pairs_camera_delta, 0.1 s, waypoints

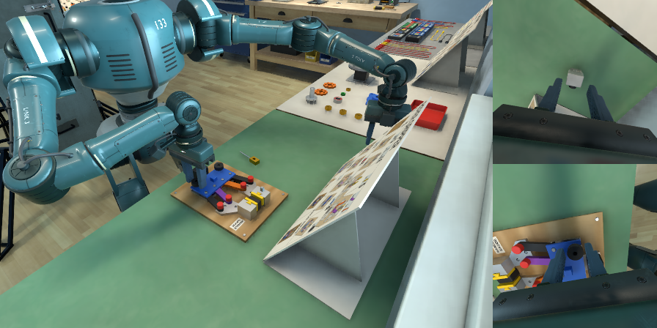R -133 43 737, 2 79 61, -82 -33 46, 35. L 396 -67 841, 2 79 61, 94 20 -29, 44. Base. Camera 1352, -2 -79 -61

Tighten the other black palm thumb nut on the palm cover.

R: position x=+0 y=+1 z=+1 rotation rx=-0.4 ry=-13.7 rz=-10.5 grip=-2 | L: position x=+0 y=+0 z=+0 rotation rx=+0.0 ry=+0.1 rz=+0.1 | base forward=+0 left=+0 turn_left=+0.0
